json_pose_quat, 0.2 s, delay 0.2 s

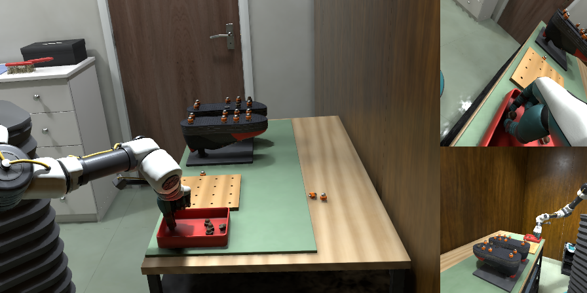R 342 -371 832, 0 0 -100, 64 76 0, 5, tips 15 33 124, 16 61 125, 6 45 63, -10 43 56, -22 42 51. Base. Camera -149 -1241 1439, 56 73 -38, 77 -64 -9
{"arm": {"position": [0.342, -0.371, 0.832], "rotation": [0.002, 0.343, 0.939, 0.002], "gripper": 0.005, "thumb": [0.015, 0.033, 0.124], "index": [0.016, 0.061, 0.125], "middle": [0.006, 0.045, 0.063], "ring": [-0.010, 0.043, 0.056], "little": [-0.022, 0.042, 0.051]}, "base": [0.000, 0.000, 0.000]}

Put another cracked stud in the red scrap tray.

{"arm": {"position": [0.342, -0.371, 0.830], "rotation": [0.003, 0.342, 0.940, 0.001], "gripper": 0.000, "thumb": [0.016, 0.039, 0.123], "index": [0.017, 0.055, 0.123], "ring": [-0.011, 0.043, 0.056], "little": [-0.021, 0.042, 0.051]}}
